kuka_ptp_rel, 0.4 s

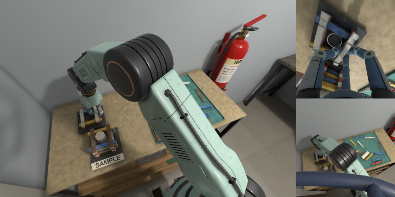R joints -28 38 82 0 52 118, 501 291 951, 0 7 -100, 0 -100 -7, 17, tips 0 -19 147, 12 9 145, -12 9 146. Torso joints 287. Base. Head -22 51. Camera 43 182 1533, 59 -23 -77, -37 -93 0

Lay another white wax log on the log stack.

PTP_REL {A1 0.03, A2 0.73, A3 -0.63, A4 0.08, A5 0.63, A6 -0.53}
GRIP(1.2)
